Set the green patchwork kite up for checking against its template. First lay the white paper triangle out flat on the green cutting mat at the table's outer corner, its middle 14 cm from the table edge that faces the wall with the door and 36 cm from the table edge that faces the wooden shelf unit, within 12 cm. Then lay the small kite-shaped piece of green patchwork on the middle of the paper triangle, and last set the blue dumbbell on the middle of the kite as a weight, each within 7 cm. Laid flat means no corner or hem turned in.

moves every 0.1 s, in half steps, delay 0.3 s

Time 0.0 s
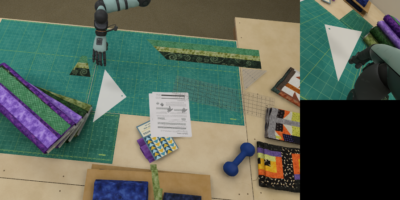C562 R443800483500600500492500400096t515488623i526605624m505606625r484606622l460602603e499748551

hold
B504501500
B514504500
B528509500
B540513500
B549516500
B554517500
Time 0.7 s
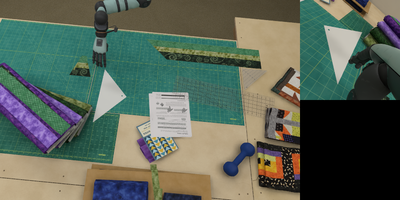C562 R444800479500600500492500400096t515488623i526605624m505606625r484606622l460602603e499748548

B556517500
B553517500
B547515500
B537512500
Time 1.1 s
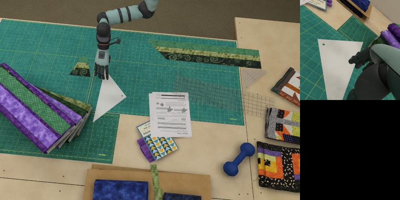C562 R449800456500600500492500400096t515488623i526605624m505606625r484606622l460602603e504748527

B526508500
B512504500
hold
hold
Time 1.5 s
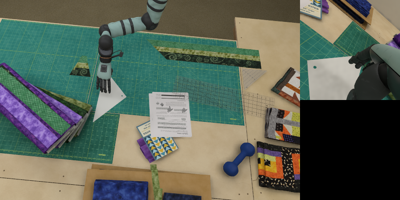C562 R454800435500600500492500400096t515488623i526605624m505606625r484606622l460602603e509748505

hold
hold
hold
R500502500500504500500t500502501i500498501m500498500r500498500l500498501
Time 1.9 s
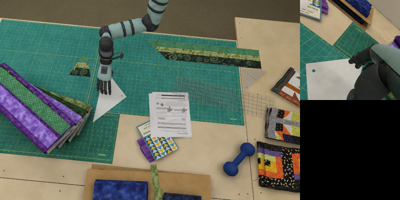C562 R454800434500600500492500400096t515488623i526605624m505606625r484606622l460602603e510748502

R499502498500510500500t500505501i499495501m500494500r501494500l501496502
R501502497500514500500t500509501i499491501m500491500r501491500l501494503
R500504496500514500500t500510501i499490500m500489500r501490500l501494503
R500504496500514500500t500511500i499490500m500489500r501490500l501494503
R498504496500516500500t500510500i499490500m500489500r501490500l502493503
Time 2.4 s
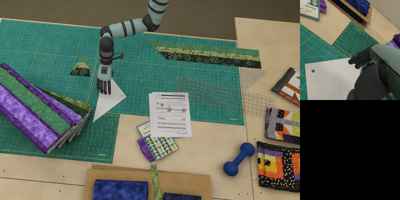C562 R454800434500600500488500401096t515490624i526603625m505604625r484603622l461600604e511748503

R499504498500518500500t500510500i499490500m500490500r501490500l502492502
R501504497501520502500t500510500i500495500m500497500l502492501
R500506496499520503500t499500500i500501500m500499500r500499500l500498500
R499506494498522501500t500501500i500499500m500498500r500499500l500498500
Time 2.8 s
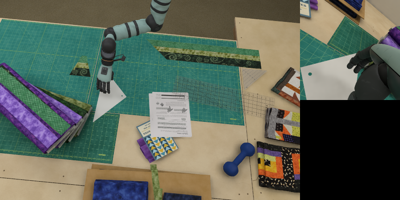C562 R454801433501600500476500403071t515504624i524589626m505590625r485590622l462592608e516749504

R499504494500522500500t500509500i500494500m500496500r500499500
R502506495500524500500t502524497i499486499m500493499
R500506496501526502500t500499500i500500499m500499500l500499500
R500506496501524502500i500504500
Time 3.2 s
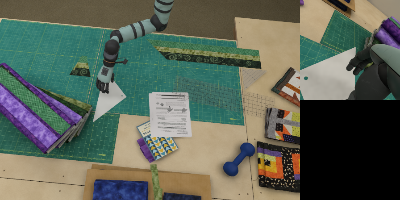C562 R454802432500600500461500408061t515509625i524585626m505585625r486585622l464586609e522750506

R499506494499524503500
R499508494498526501500
R500508496500528500500i500501500
R497506495501528502500
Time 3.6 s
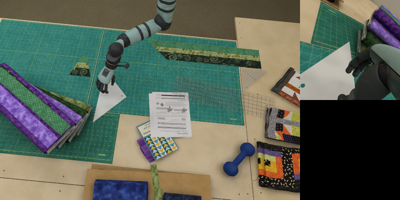C562 R454804431500600500445501417050t515516625i524580625m505582625r486584622l464584609e528750508

R499506494501528502500
R499508494500528500500
R499508494500528500500
R499508494501528502500
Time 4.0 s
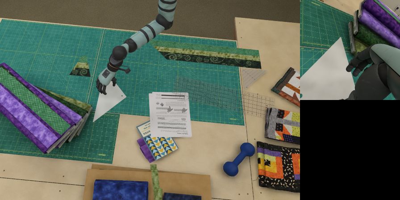C562 R453805430500600500428500430057t515511625i524583625m505582625r486584622l464583609e530750509

R499506494501526502500
R499506494500526500500
R500506496502526499500
R499506494503526501500
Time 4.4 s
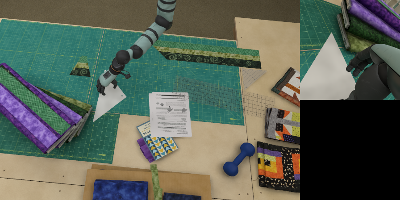C562 R453807428500600500415500448057t515511625i524583625m505582625r486584622l464583609e528750507

R500506496500526500500
R500506496500524500500
R498506496503522501500
R498504492500522500500
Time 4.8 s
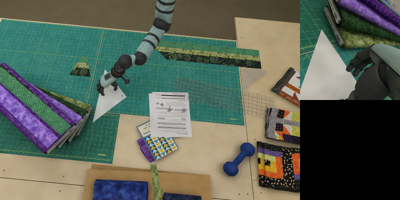C562 R453808427500600500406500466057t515511625i524583625m505582625r486584622l464583609e526750501

R499504494500520500500
R499506498502520499500
R498506496500518500500
R498504496500516500500
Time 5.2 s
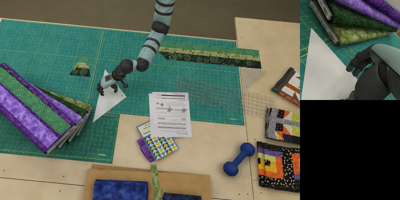C562 R453810426500600500401500483057t515511625i524583625m505582625r486584622l464583609e524749495

R500504496502516499500
R500502496500514500500
R501502497500512500500
R500504500502510499500
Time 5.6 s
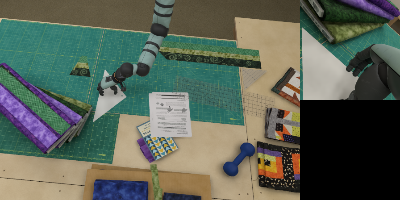C562 R453811426500600500400500498057t515511625i524583625m505582625r486584622l464583609e522748489

R498502496500506500500
R500502500
hold
hold
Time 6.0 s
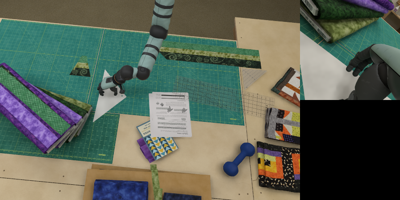C562 R453811425500600500400500507057t515511625i524583625m505582625r486584622l464583609e521746484

hold
R500504500
R500508500
R500510500
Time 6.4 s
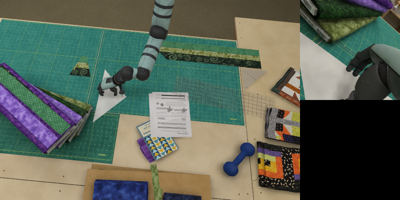C562 R453812425500600500400500508057t515511625i524583625m505582625r486584622l464583609e521746484

R502508499
R502508499
R502508499
R501510502
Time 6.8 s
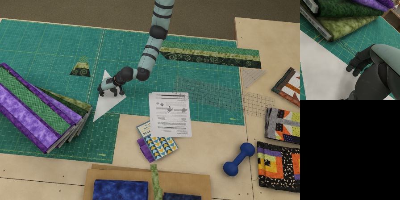C562 R453813425500600500400500508057t515511625i524583625m505582625r486584622l464583609e521746484

R501510502
R500506500
R500504500
R500504500
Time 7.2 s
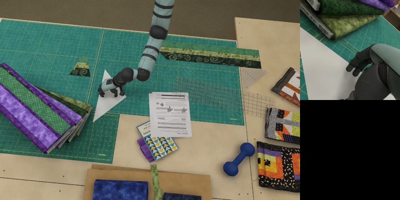C562 R453815425500600500400500508057t515511625i524583625m505582625r486584622l464583609e521746484

R500504500
R500504500
R500504500
R501504502
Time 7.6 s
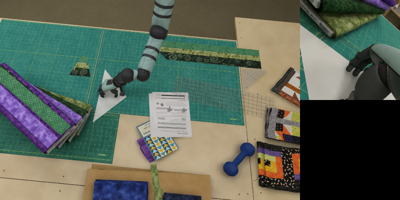C562 R453816425500600500400500508057t515511625i524583625m505582625r486584622l464583609e521747484

R501506502
R500500500m500501500
R501500502
hold
hold
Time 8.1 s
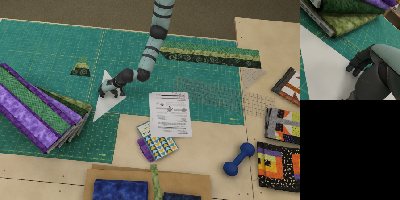C562 R453817425500600500400500508057t515510625i524583625m505582625r486584622l464583609e521747484

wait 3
R500502500m500500501
R500504500
hold
R501506502
Rm500501501
hold
R501504502t500502500m500502501
hold
hold
Rt500503500i500497500m500498500r500497500l501497500
Rt500505500i500495500m500495500r500495500l501495500
Rl501495500
Ri500495500m500495500r500495500l501495500
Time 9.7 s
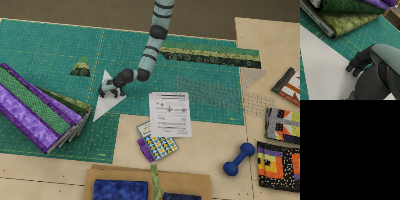C562 R453817425500600500400500508057t515510625i524583625m505582625r486584622l464583609e521747484

R503506501t500504500i500495500m500495500r500495500l501495500
Rt500505500i500495500m500498500r500495500l501495500
Ri500495500m500499500r500495500l501495500
Ri500495500r500495500l501495500
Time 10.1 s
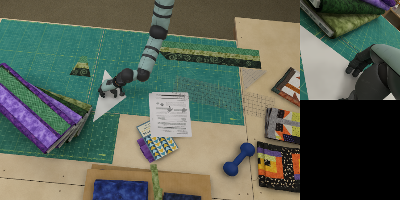C562 R452817425500600500400500508051t515513625i523577625m505581625r486578622l466577609e521747484

R503504501t501506500i500495500m500499500r500495500l501495500
Ri500495500r500495500l501495500
Rt500506500i499494500r500495500l501495500
Rt500507500i499493500r500495500l501495500
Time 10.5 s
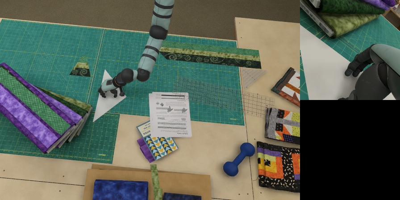C562 R453817425500600500400500508048t514514625i523571626m505581625r487571622l467570609e521747484

Rt500506500i500498500m500501500r500495500l501495500
Rt500506499i500499499r500495500l501495500
R504506503t500506499r500495500l501495500
Rt500506500r500494500l501495500
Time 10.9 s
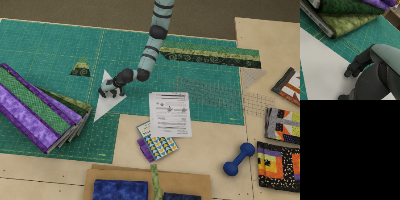C562 R452817425500600500400500508039t515521625i522568626m505580625r488565622l468564609e521747484

Rr500494500l501495500
Rt500503500m500499500r500500501l500500501
Rt501511497i500494499m500496499r499511500l498512500
Rt502519494i499490498m500493499
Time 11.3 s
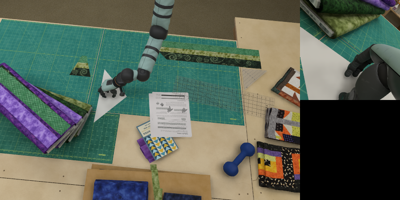C562 R453817425500600499400500508036t515524625i522569625m505582625r488558622l470558609e521747484

Rt502524493i499489497m500492499
Rr500502500l500502500
R503502501i500495499m500495500r500498500l500498500
R500500500t499486506i500505503m500500501r500497500
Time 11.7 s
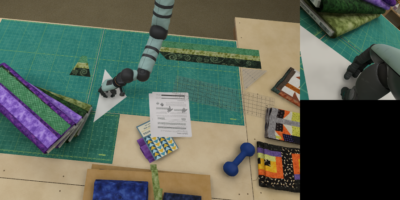C562 R453817425500600500400500508017t516538621i522561624m505578624r487567622l468567610e521747484

R500500500t499488505i500502502m500498501r501494500l501495500
Rt499492504i500500502m500497501r501494500l501495500
Rt499500501i500497501m500496501r501494500l501494500
Ri500496500m500495500r501494500l501494500
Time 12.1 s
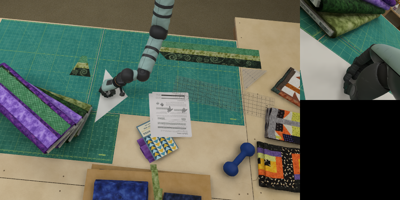C562 R453817425500600500400500508011t516540622i522559624m505573624r488565622l468566610e521747484

Rt500494500i500504500m500491500r500504500l499503500
R502498499t500490500i501512500m500495500r499509499l499507500
R502496499t500485500i501515500m500500499r499512499l498510500
R503496501t500487500i501513500m500508500r499510500l498509500
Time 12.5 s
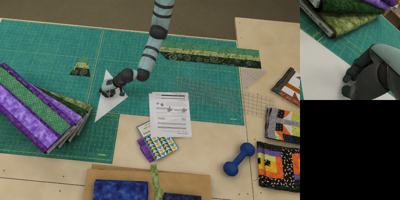C562 R453817425500600500400500508011t515537624i521556625m505570625r488558622l469559610e521747484

R504496503t500488500i501511500m500511500r499511500l498511500
R504498503t500490500i501511500m500512500r499512500l498512500
R504500500t500489500i501511500m500512500r499512500l498510500
R505500502t500489500i501511500m500512500r499511500l498511499
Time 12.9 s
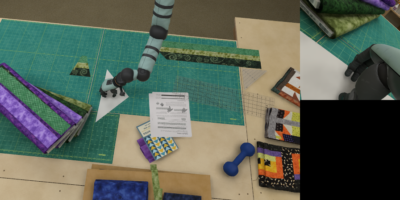C562 R453816425500600500400500508036t515521624i523572625m505571625r487571622l467571610e521747484

R506500503t500489500i501511500m500511500r499511500l498510499
R504500503t500489500i501510500m500511500r499510500l498510498
R505500502m500507500
R505500502501500502500
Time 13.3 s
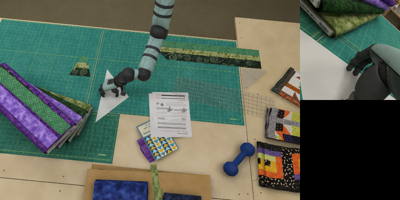C562 R454816425500600500400500508063t515508624i524586625m505586625r486586622l464586609e522747485

R505500502
R505500502r500501500
hold
R503502501
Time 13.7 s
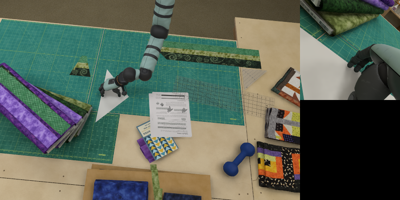C562 R455816426500600500400500508081t515499624i525594625m505595625r485594622l462593608e522747485

hold
hold
R500502500
R500504500
hold
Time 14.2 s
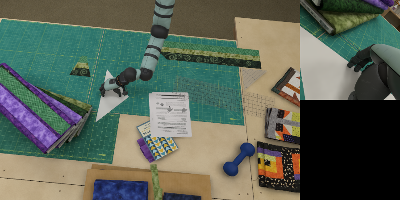C562 R456816426500600500400500508081t515498624i525594625m505595625r485595622l462593608e523747486

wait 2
R500502500
R500506500
R500506500
R501508502
